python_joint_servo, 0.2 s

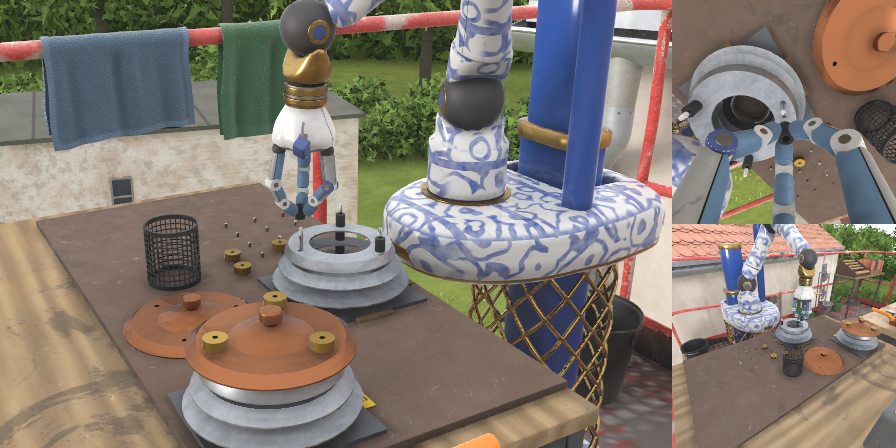R joints -68 25 -62 112 22 57 57, 446 108 962, 2 -6 -100, 50 -86 6, 8, tips 0 -11 146, 12 7 146, -10 6 146. Torso joints 494. Base. Camera 955 1092 1361, -46 -81 -36, -87 50 0
arm.servo_j([-1.190, 0.429, -1.078, 1.953, 0.379, 0.998, 0.990])
arm.gripper.move(0.008)
arm.move_thumb(0.000, -0.011, 0.146)
arm.move_index(0.012, 0.007, 0.146)
arm.move_middle(-0.010, 0.006, 0.146)
torso.move(0.494)
base.move(0.000, 0.000, 0.000)

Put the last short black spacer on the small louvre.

arm.servo_j([-1.176, 0.448, -1.056, 1.951, 0.402, 0.984, 0.984])
arm.gripper.move(0.000)
arm.move_thumb(0.000, 0.001, 0.140)
arm.move_index(-0.003, -0.003, 0.136)
arm.move_middle(0.006, -0.001, 0.137)
